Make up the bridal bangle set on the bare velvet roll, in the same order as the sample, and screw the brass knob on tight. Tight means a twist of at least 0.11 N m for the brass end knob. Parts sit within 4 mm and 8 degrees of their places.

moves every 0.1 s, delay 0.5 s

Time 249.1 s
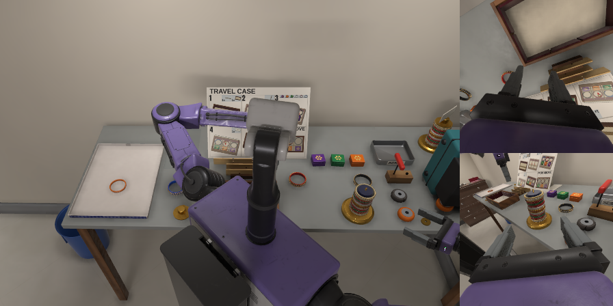C545 R640744412430520568570501572094e627701316 L524741470500600501414499551052e438687471

L468504508500478501500
L468504507500478500500
L468504507500478500500
L468504508500477501500
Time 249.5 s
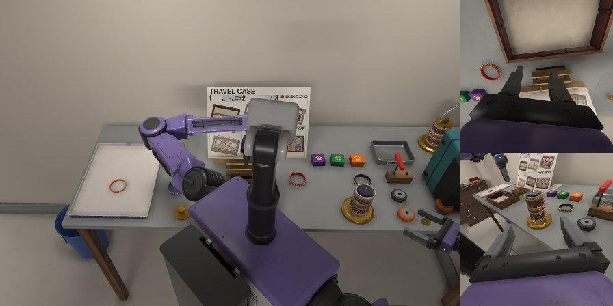C545 R640744412430521568570501572094e627701316 L513743473500600500404500527052e428697464

L469504508500478501500
L473504508500480501500
L477504506500484501500
L484503505500488501500
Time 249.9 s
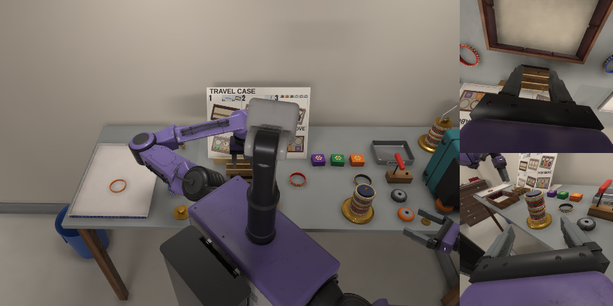C545 R640744412430521568570501572094e627701316 L503744476500600500400500500052e421706455

L490502503500493500500
L495500502500496500500
hold
hold
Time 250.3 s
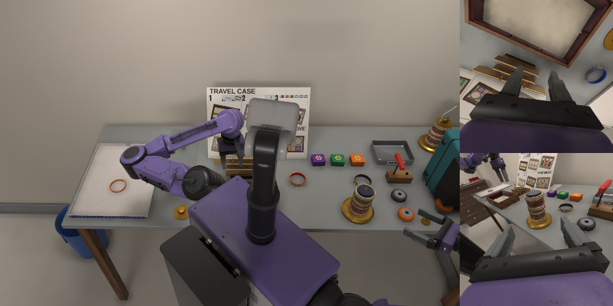C545 R640744412430521568570501572094e627701316 L493745478500600500403500478052e417709448

hold
hold
B493500500
B481500500
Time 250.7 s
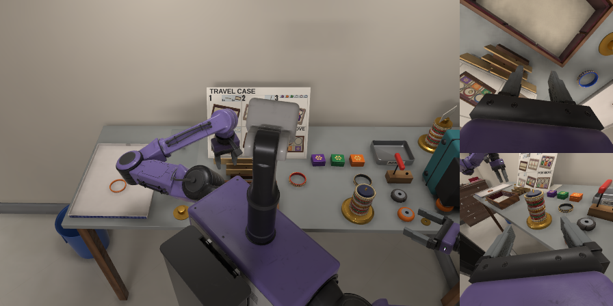C545 R640744412430521568570501572094e627701316 L489746479500600500406500467052e414710444

B466500499
B455500497
B446500497
B440500497
B437500498
